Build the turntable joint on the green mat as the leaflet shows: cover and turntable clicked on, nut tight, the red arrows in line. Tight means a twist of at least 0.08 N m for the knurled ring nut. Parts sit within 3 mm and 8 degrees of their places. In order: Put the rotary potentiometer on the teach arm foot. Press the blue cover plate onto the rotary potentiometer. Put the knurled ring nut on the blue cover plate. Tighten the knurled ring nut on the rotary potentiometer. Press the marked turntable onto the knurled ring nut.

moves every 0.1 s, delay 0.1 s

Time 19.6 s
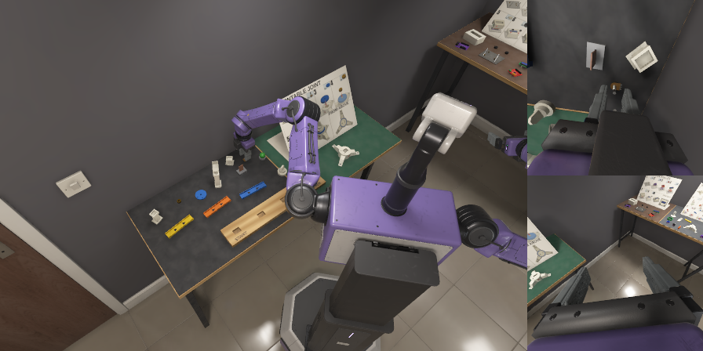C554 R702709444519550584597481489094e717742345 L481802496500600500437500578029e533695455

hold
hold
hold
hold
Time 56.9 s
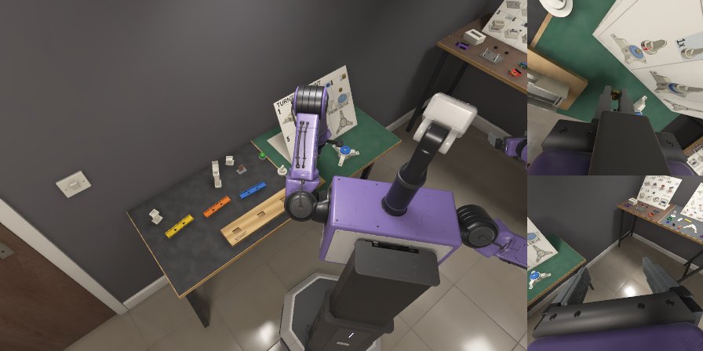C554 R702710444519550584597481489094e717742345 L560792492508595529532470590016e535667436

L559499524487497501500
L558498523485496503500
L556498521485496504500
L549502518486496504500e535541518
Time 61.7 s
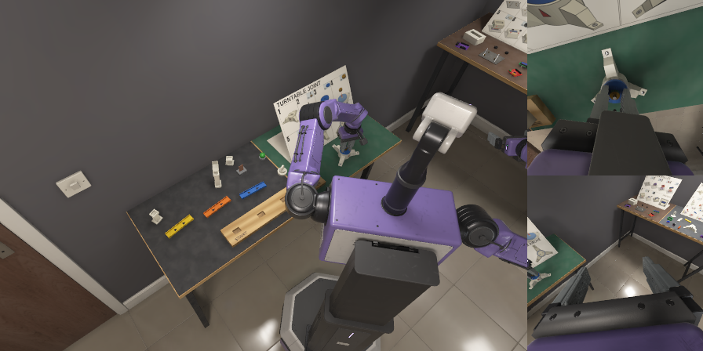C554 R702710444519550584597481489094e717742345 L594799505500600500594500534025e544700455

L499499500500431499500e510493496
L499500500500431499500
L500499500500432499500
L501499500500432500500e513494494
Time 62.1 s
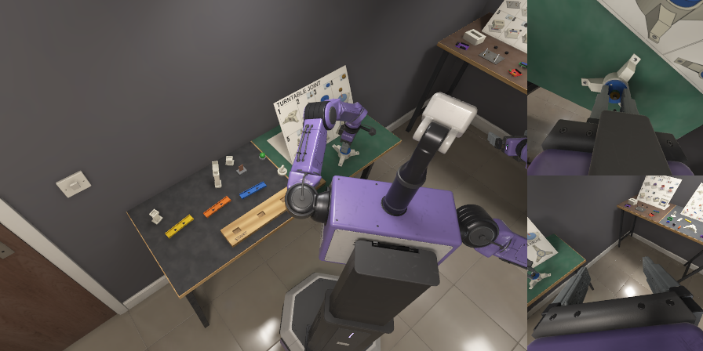C554 R702710444519550584597481489094e717742345 L594799505500600500537500593025e547697454

L500499500500432500500
L500500500500432500500e508498497
L499500501500432500500e501501500
L500500500500432500500
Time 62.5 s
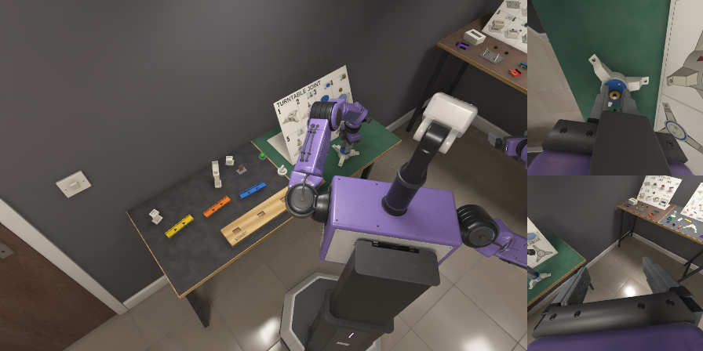C554 R702710444519550584598481489094e717742345 L594799505500600500457500590025e551696452

L500500500500432500500e500500500
L500500500500432500500e499500500
L500500500500431500500
L500500500500431500500e499500500
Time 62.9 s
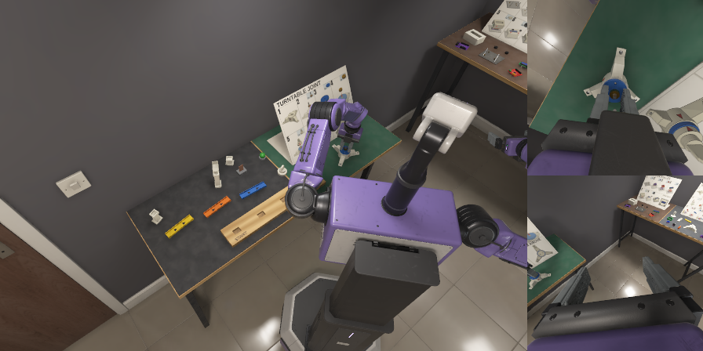C554 R702710444519550584597481489094e717742345 L594799505500600500404500529025e551696452

L500499500500432500500
L499500500500432500500e499501501
L500500500500432500500e497501501
L500500500500432500500
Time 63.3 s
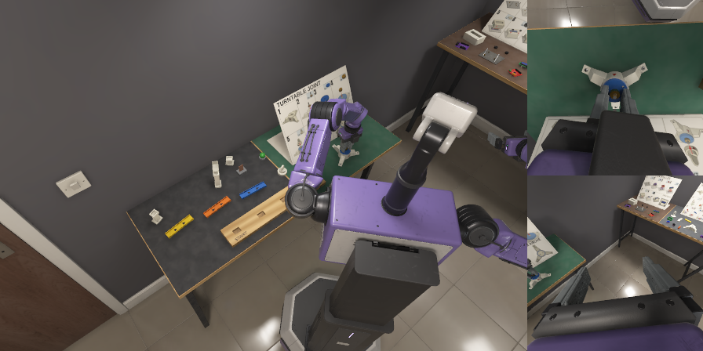C554 R702710444519550584597481489094e717742345 L594799505500600500415500448025e551696452

L500500500500432500500e499500500
L500500500500432500500e499500500
L500500500500431500500
L500500500500431500500e499500500
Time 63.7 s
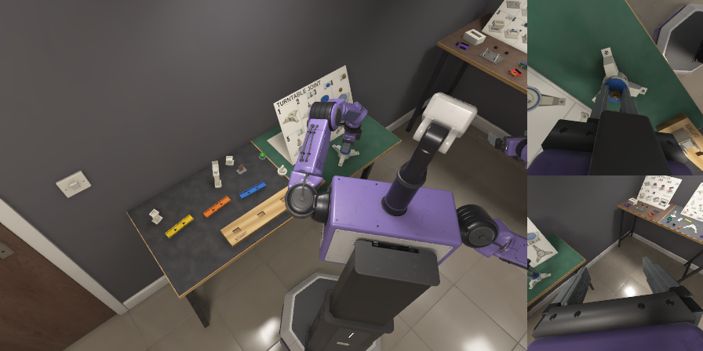C554 R702710444519550584597481489094e717742345 L594799505500600500481500402025e550696452

L500500500500435500500
L500500500500451500500
L500500500500470500488
L500499500500489500500
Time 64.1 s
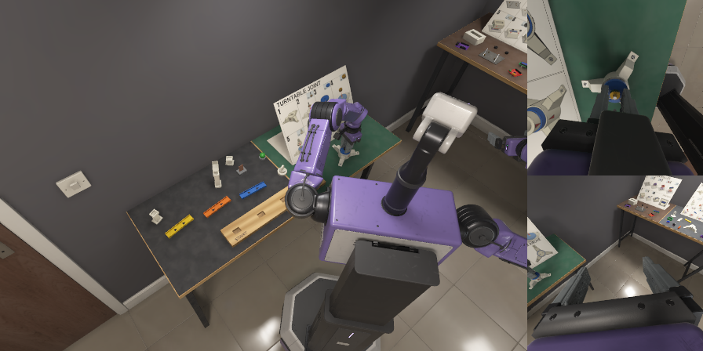C554 R702710444519550584597481489094e717742345 L594799505500600500550500413025e551696452

L499499500500504500500
L499499500500525500500
L499500500500545500495
L499500500500558500500
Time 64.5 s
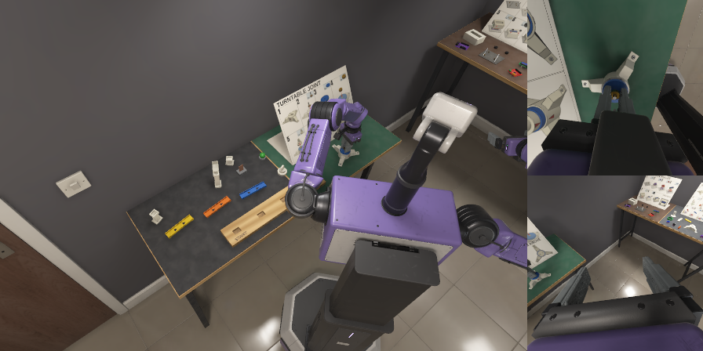C554 R702710444519550584598481489094e717742345 L594799505500600500540500408017e551696452

L500500500500563500500
L500500500500564500500
L499500500500565500500
L499500500500565500500e492504503
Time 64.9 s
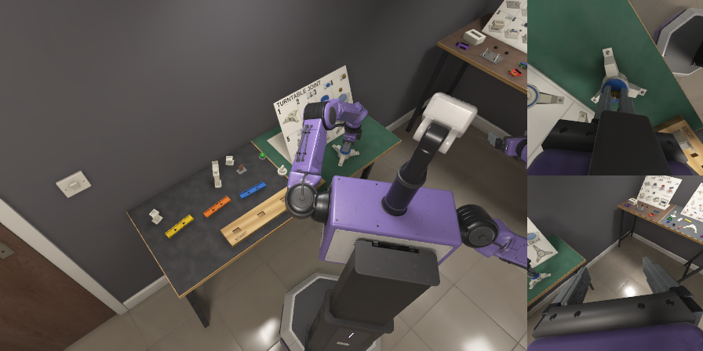C554 R702710444519550584598481489094e717742345 L594799505500600500465500406017e547698454

L499500500500564500500
L500500500500564500500
L500500500500564500500
L500500500500565500500
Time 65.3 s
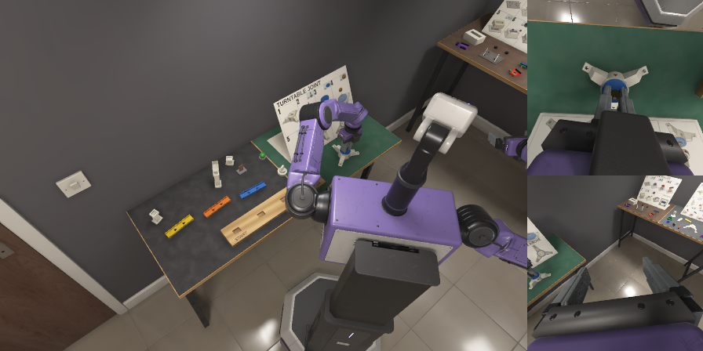C554 R702710444519550584598481489094e717742345 L594799505500600500409499458017e544700455

L500500500500565500500
L500500500500565500500e493503501
L500500500500564500500
L500500500500564500500
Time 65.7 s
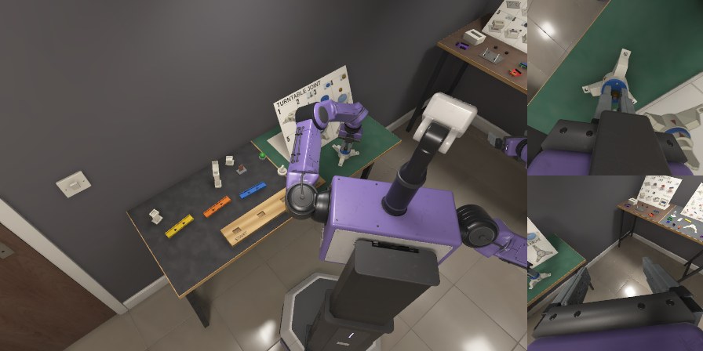C554 R702710444519550584598481489094e717742345 L594799505499600500406500535017e541702456

L500500500500564500500
L500500500500565499500
L500500500500565499500e495502501
L500500500500564500500
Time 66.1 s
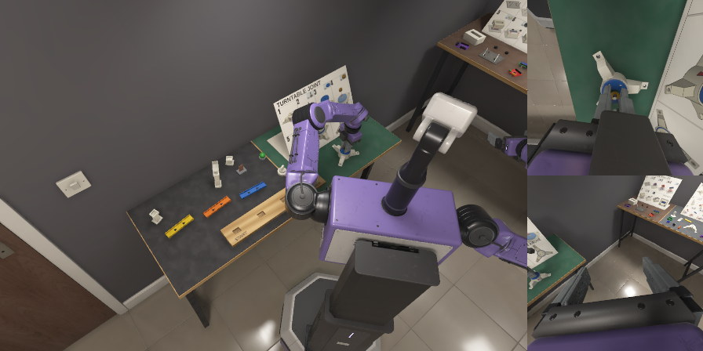C554 R702710444519550584598481489094e717742345 L594799505500600500459500591017e539704457

L500500500500564500500
L500500500500564500500
L500500500500565500500
L500500500500565500500
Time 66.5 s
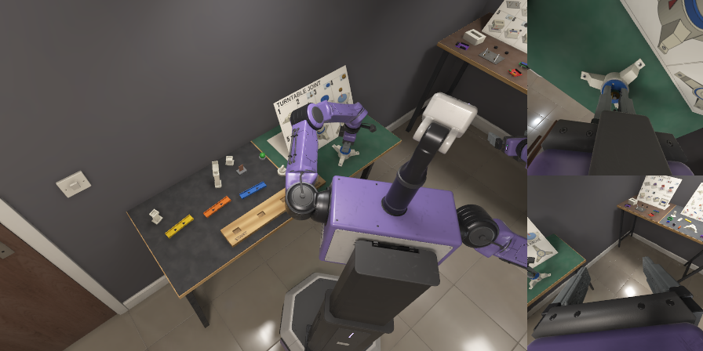C554 R702710444519550584598481489094e717742345 L594799505500600500535500594017e537705457

L500500500500565500500
L500500500500564500500e498501500
L500500499500564500500
L500500499500564501500
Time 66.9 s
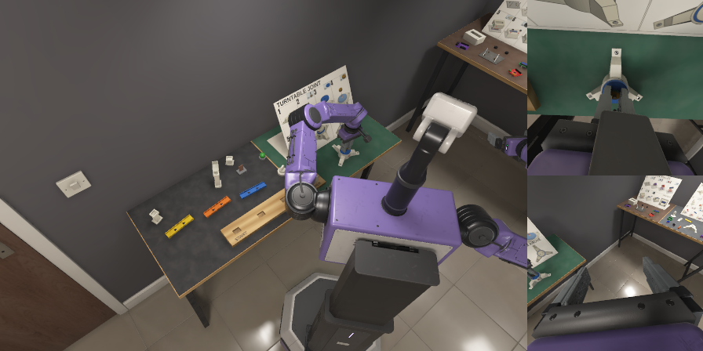C554 R702710444519550584597481489094e717742345 L594799506501600500591499541017e536706458

L500500499500561501500
L500500499500543500500
L500500499500522500500
hold
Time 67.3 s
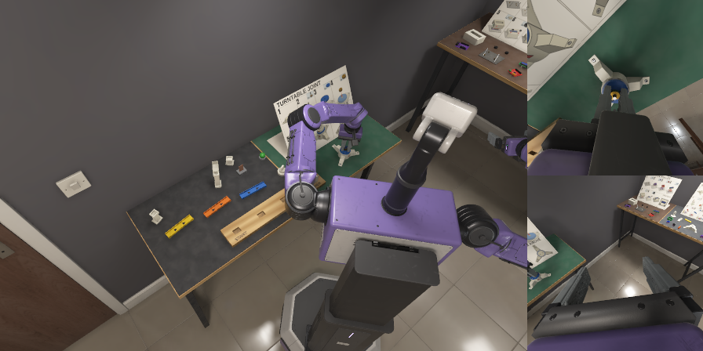C554 R702710444519550584597481489094e717742345 L594799505500600500597500478017e535707458

hold
hold
L500500500499477500510
L500500500499454500508
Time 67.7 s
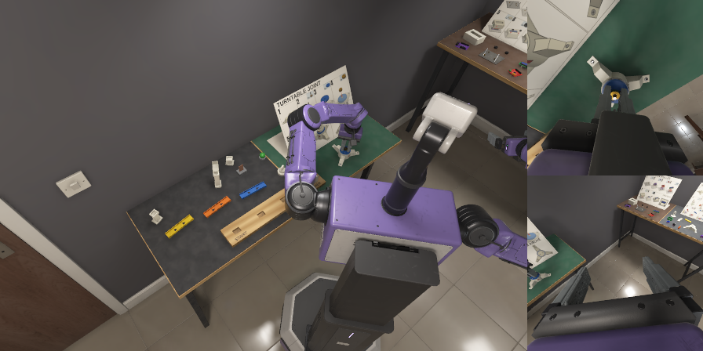C554 R702710444519550584597481489094e717742345 L594799505500600501597500476017e535707458

L500500500500437500500e503497499
L500499500500433500500
L499499500500432500500
L499499500500432499500e503495499
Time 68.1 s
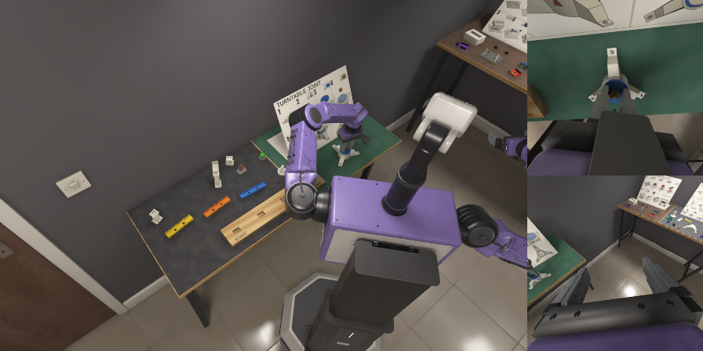C554 R702710444519550584597481489094e717742345 L594799505500600500588500547025e536707458

L500500500501431500500
L500500500501431500500
L500500500500432500500
L500500500500432499500
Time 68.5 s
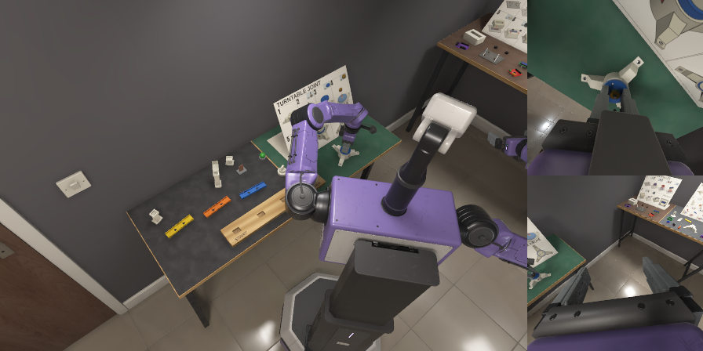C554 R702710444519550584597481489094e717742345 L594799505500600500524500597025e538705457

L500500500500432499500e504494498
L500500500500432500500
L500500500500432500500
L500499500500432500500
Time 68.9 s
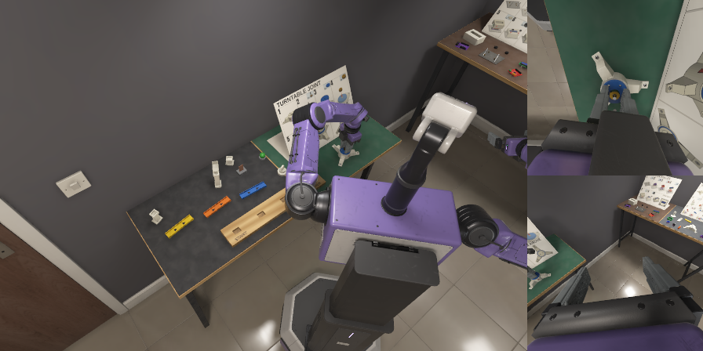C554 R702709444519550584597481489094e717742345 L594799505500600500445500583025e539703457

L500499500500431500500
L499500500500431500500e507494497
L499500500500432500500
L500500500500432500500
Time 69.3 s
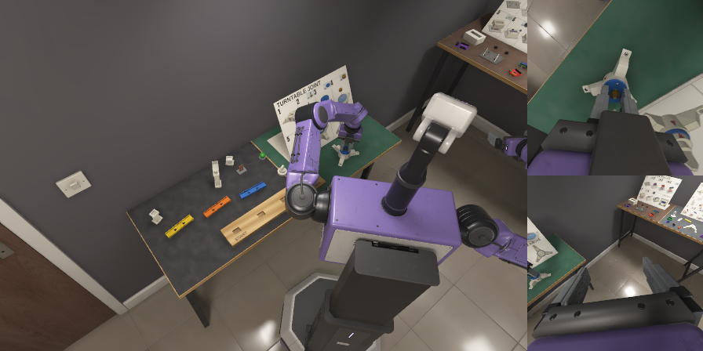C554 R702710444519550584597481489094e717742345 L594799505500600500401500514025e541702456

L500499500500432500500
L500500500500432500500
L500500500500432500500e510493496
L500500500500434500500
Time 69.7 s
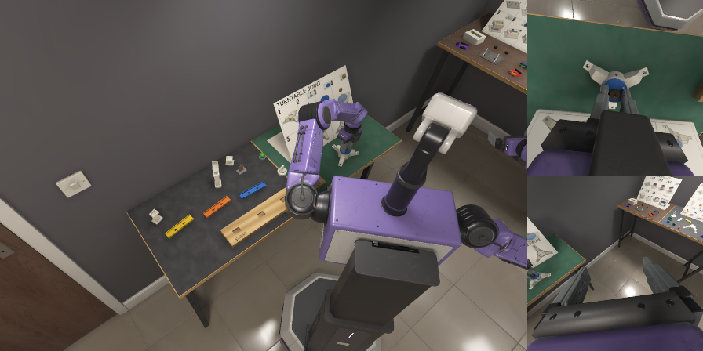C554 R702709444519550584597481489094e717742345 L594799505500600500429500429025e544700455

L500499500500448500500
L500500500500465500488
L500500500500484500500
L499500500500501500500
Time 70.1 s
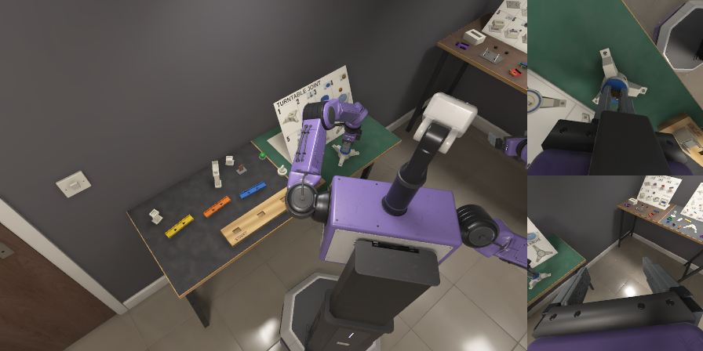C554 R702710444519550584597481489094e717742345 L594799505500600500471500404017e546698454

L499500500500525500500
L499500500500545500496
L500500500500559500500
L500500500500563500500e495505503
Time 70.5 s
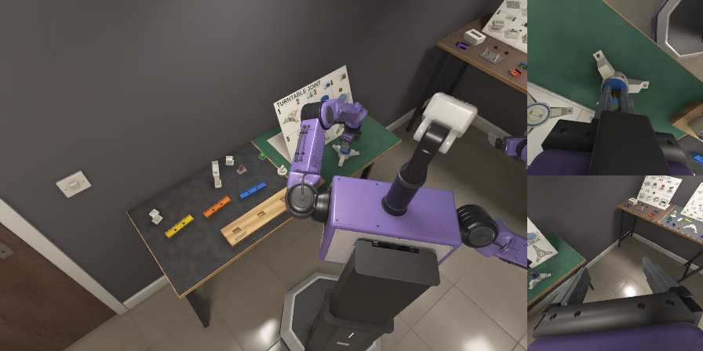C554 R702710444519550584598481489094e717742345 L594799505500600500442500419017e545699455

L500500500500564500500
L500500500500564500500
L500500500500565500500
L500500499500565500500
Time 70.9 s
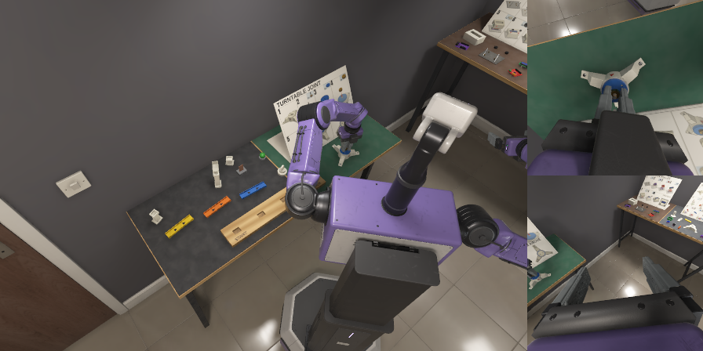C554 R702710444519550584598481489094e717742345 L594799505500600500401500483016e542701456

L500500500500565500500
L500500500500564500500e496503501
L500500500500564500500
L500500500500564500500
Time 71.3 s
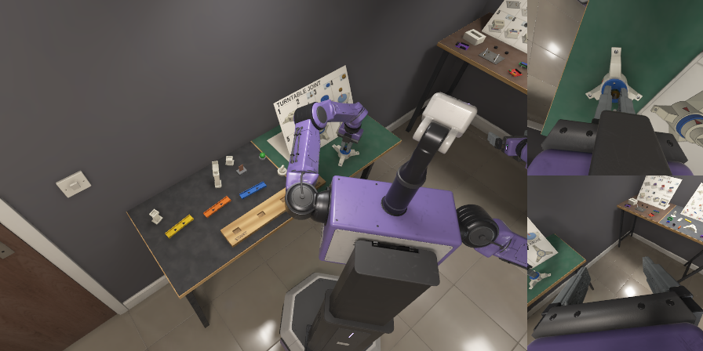C554 R702710444519550584597481489094e717742345 L594799505500600500419500558016e540703456

L500500500500565500500
L499500500500565500500
L499500500500565500500
L499500500500564500500e497502501
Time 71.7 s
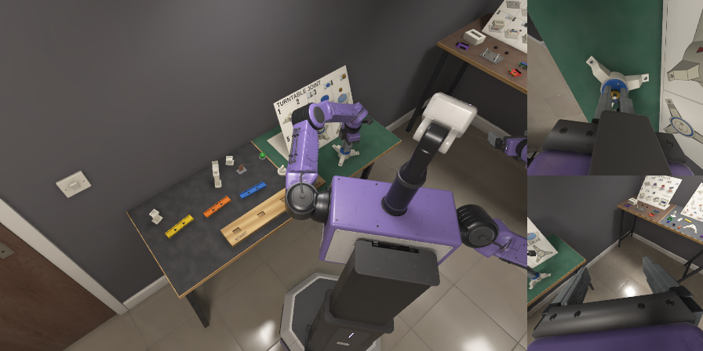C554 R702710444519550584598481489094e717742345 L594799505500600500485500599016e538704457

L499500500500564500500
L500500500500564500500
L500500500500565500500
L500500500500565500500
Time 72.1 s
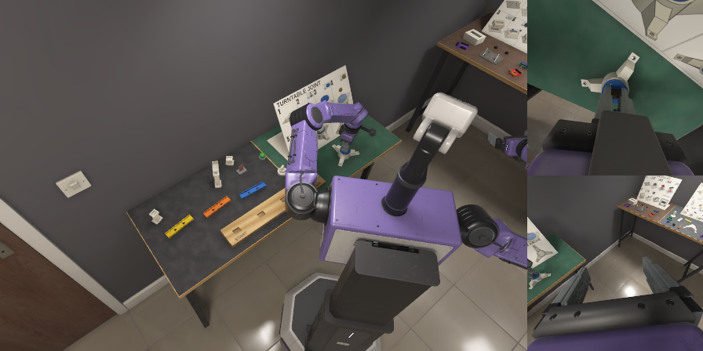C554 R702710444519550584597481489094e717742345 L594799505500600500559500581016e537705457

L500500500500565500500
L500500500500564500500
L500500500500564501500e501501500
L500500500500561500500
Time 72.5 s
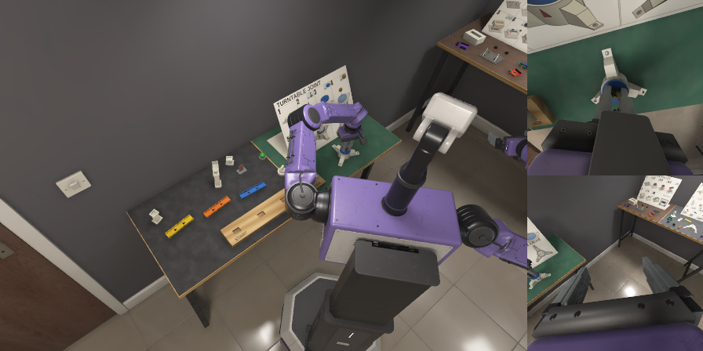C554 R702710444519550584598481489094e717742345 L594799505500600500599500515016e535707458

L500500500500543500500
L500500500500522500500
hold
hold
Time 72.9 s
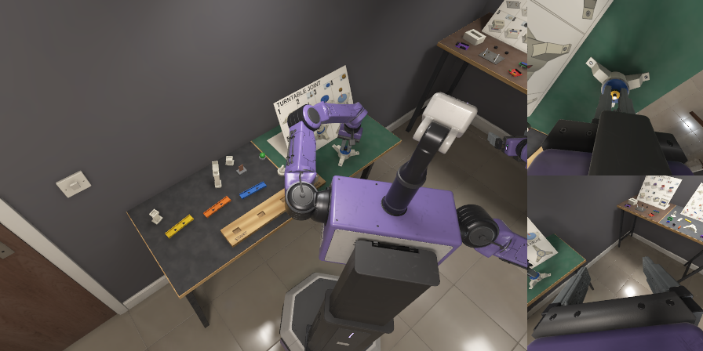C554 R702710444519550584597481489094e717742345 L594799505500600500595500468016e535707458

hold
L500500500500477500510
L500500500500454500500
L500500500500437500500
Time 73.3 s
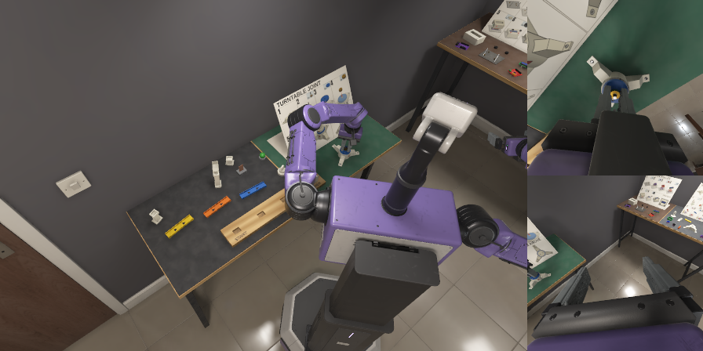C554 R702710444519550584597481489094e717742345 L594799505500600500598500482026e535707458

L500500500500433500500e503497499
L499500500500432500500
L499500500500431500500
L500500500500431500500e503495498
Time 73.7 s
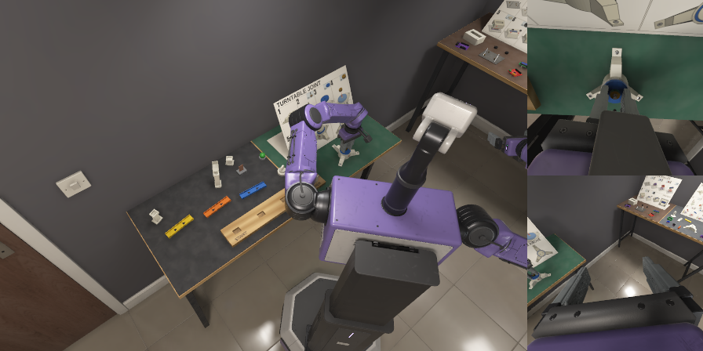C554 R702710444519550584597481489094e717742345 L594799505500600500581500559026e536707458

L500500500500432500500
L500500500501432500500
L500500500501432500500
L500500500500432500500e505495498
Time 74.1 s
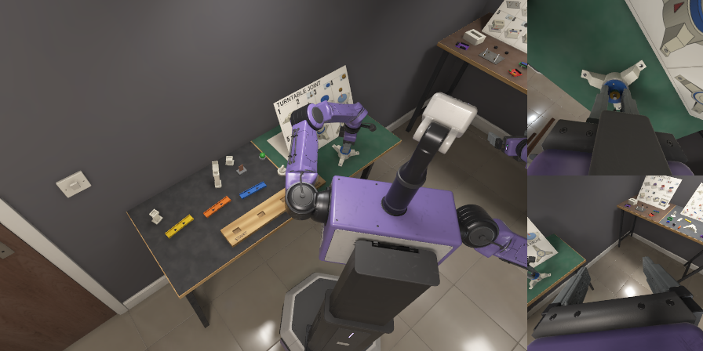C554 R702710444519550584597481489094e717742345 L594799505500600500511500599026e538705457

L500500500500432499500
L500499500500431500500
L499500500500431500500
L500499500500432500500
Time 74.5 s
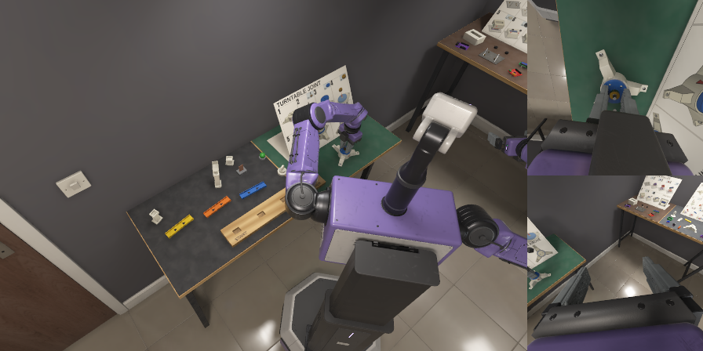C554 R702710444519550584597481489094e717742345 L594799505500600500433500575026e539704457

L500500500500432500500e507493497
L500500500500432500500
L500500500500432500500
L500500500500432500500
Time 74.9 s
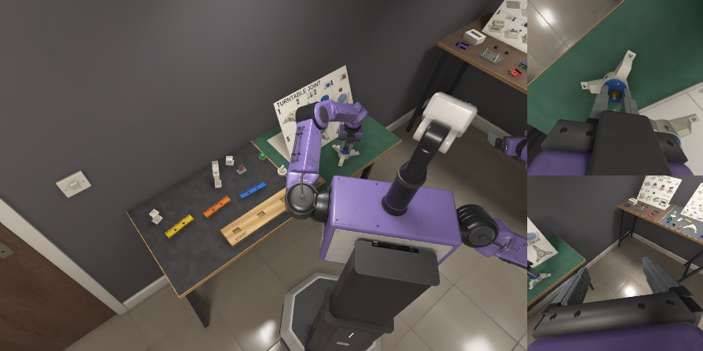C554 R702710444519550584597481489094e717742345 L594799505500600500400500501026e541702456

L500499500500432500500
L500499500500431500500e509493496
L500500500500434500500
L500500499500448500500
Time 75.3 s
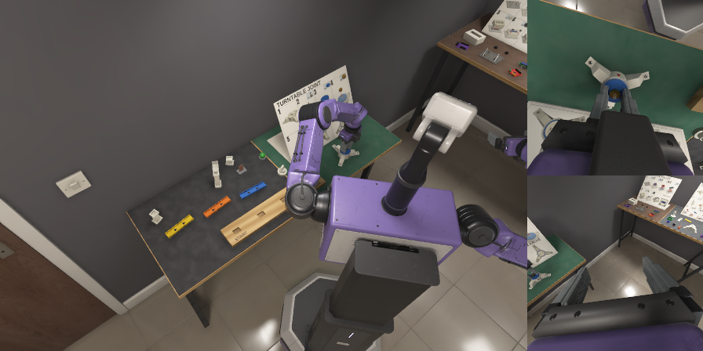C554 R702710444519550584597481489094e717742345 L594799505500600500432500427026e543700455

L500500500500466500487
L499500500500488500500
L499500500500508500500
L500500500500533500500
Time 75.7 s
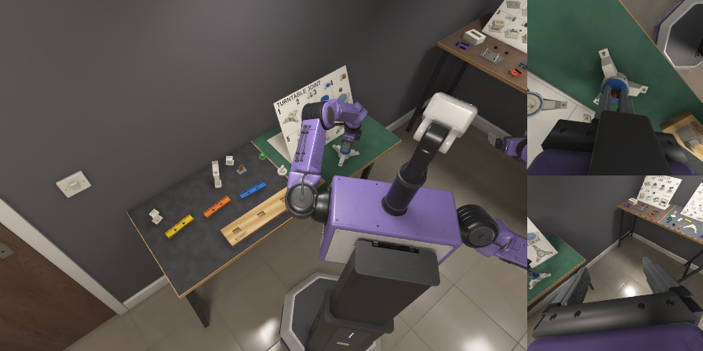C554 R702710444519550584597481489094e717742345 L594799505500600500463500407016e545699454

L500500500500552500496
L500500500500563500500e494504502
L500500500500567500500
L500500500500568500500
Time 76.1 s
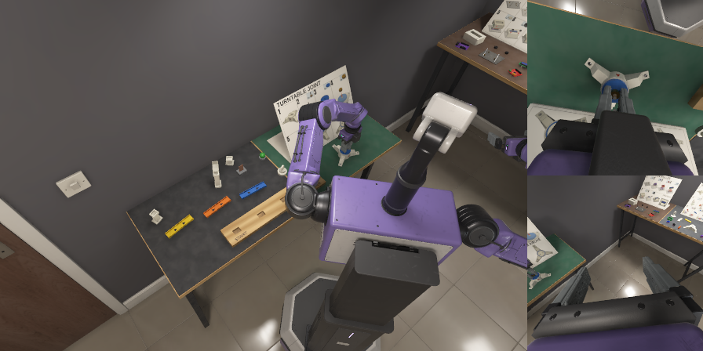C554 R702710444519550584597481489094e717742345 L594799505500600500417500445016e543700455

L500500500500568500500
L500500500500568500500
L500500500500568500500
L500500500500569500500e495505502
